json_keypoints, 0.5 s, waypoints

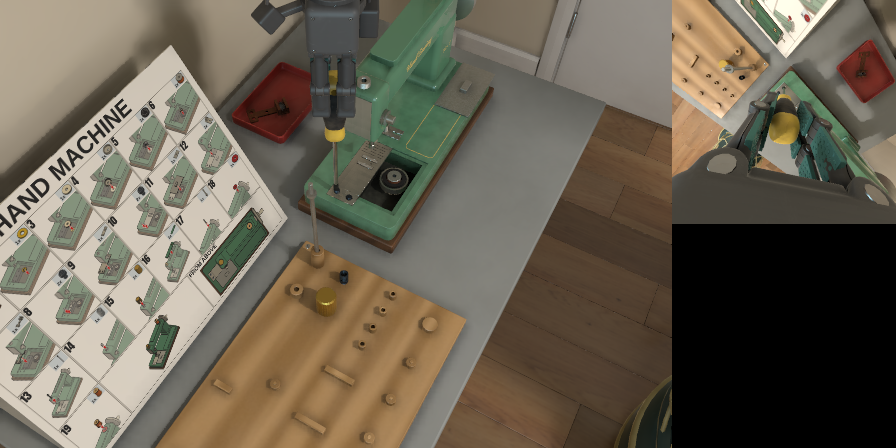R 913 26 241, -1 2 -100, 27 -96 -2, 27. Base. Camera 727 606 840, 17 -54 -82, -96 -29 -1
{"arm": {"points": [914.1, 23.4, 361.2, 907.1, 48.5, 241.7, 919.8, 2.8, 240.7]}, "base": [0.0, 0.0, 0.000]}

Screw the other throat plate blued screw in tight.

{"arm": {"points": [910.9, 21.9, 359.2, 916.9, 30.0, 239.2, 903.5, 15.2, 239.2]}, "base": [0.0, 0.0, 0.001]}
